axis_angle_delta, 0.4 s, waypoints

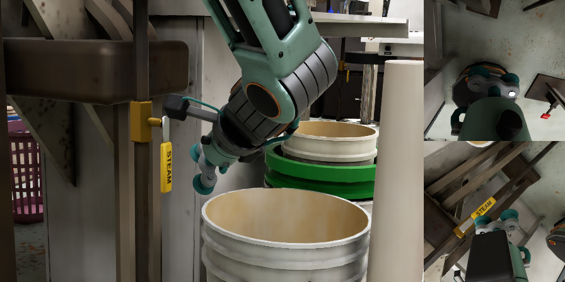R 689 -257 547, 42 67 -61, -50 -39 -77, 40. L 509 44 668, 0 0 -100, 0 -100 0, 40. Camera 31 -618 747, 87 46 -21, 47 -88 2

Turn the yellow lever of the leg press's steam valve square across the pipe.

right position: 3.9 4.0 -3.8; rotation: 0.47 -0.28 0.84 6.3
left position: 0.0 0.0 0.0
